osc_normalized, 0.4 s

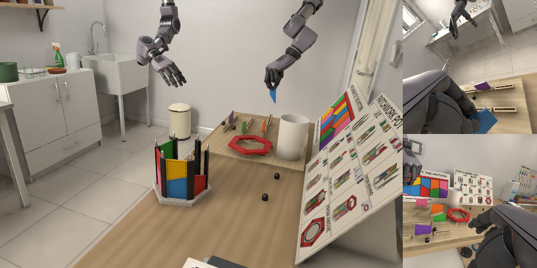R 349 12 183, -17 43 -89, 63 73 24, 96, tips 15 -12 123, 26 105 124, 5 106 125, -16 106 122, -40 102 103. L 232 405 182, -1 0 -100, -55 83 0, 0, tips 15 -39 124, 21 -53 126, 5 -54 125, -12 -42 56, -28 -40 51. Base. Camera 1365 552 426, -85 -35 -39, -39 92 2

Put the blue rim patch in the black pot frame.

[0.000, 0.000, 0.000, 0.000, 0.000, 0.000, -1.00, 0.000, 0.000, 0.000, 0.000, 0.000, 0.000, 0.000, 0.000, 0.000, 0.000, 0.000, 0.000, 0.000, 0.000, 0.000, 0.016, -0.017, 0.066, 0.003, -0.002, 0.440, 0.99, 0.010, 0.002, -0.003, 0.000, 0.008, -0.006, 0.000, 0.000, 0.000, -0.001, -0.006, -0.002, 0.000, 0.000, 0.000, 0.000, 0.000, 0.000]
